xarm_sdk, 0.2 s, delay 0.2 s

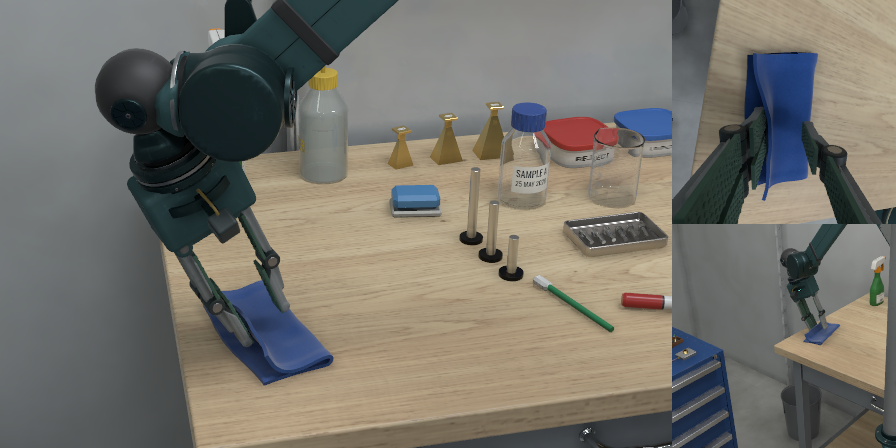R 819 329 46, -19 -32 -93, -47 -80 37, 45. Camera 153 1195 734, 48 -74 -47, -84 -54 0
arm.set_servo_cartesian([819.5, 328.8, 45.9, 158.0, 0.0, -30.5])
arm.set_gripper_position(233)

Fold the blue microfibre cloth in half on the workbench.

arm.set_servo_cartesian([823.5, 335.5, 55.9, 158.1, 0.0, -30.5])
arm.set_gripper_position(311)
